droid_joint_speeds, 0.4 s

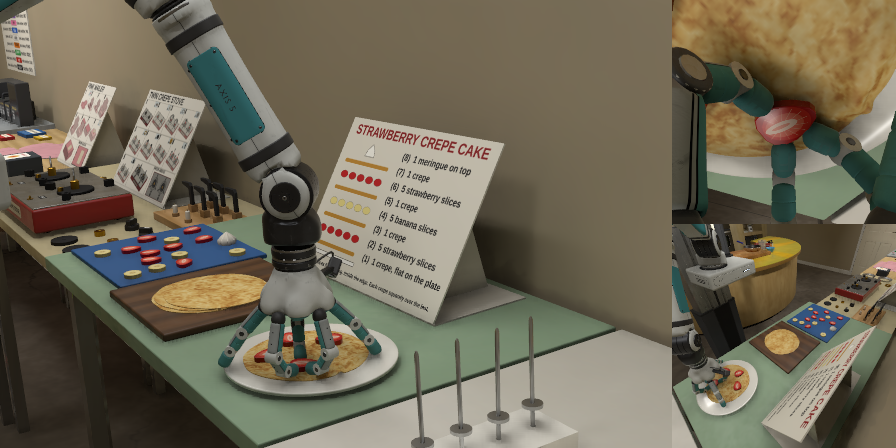R joints 48 55 98 0 28 78, 419 -394 15, 0 0 -100, -59 -81 0, 29, tips 0 -25 133, 105 -34 136, 13 17 132, -13 17 132, -105 -34 136. Torso joints 830. Base. Camera -313 -1355 544, 62 74 -26, 75 -65 -6

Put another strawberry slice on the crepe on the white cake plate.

[-0.01, 0.01, 0.00, 0.00, 0.00, 0.01, 0.83, 0.000, 0.000, 0.000, 0.002, -0.003, -0.002, 0.000, 0.005, 0.001, -0.001, 0.004, 0.002, -0.003, -0.003, -0.003, 0.000, 0.000, 0.000, 0.000]
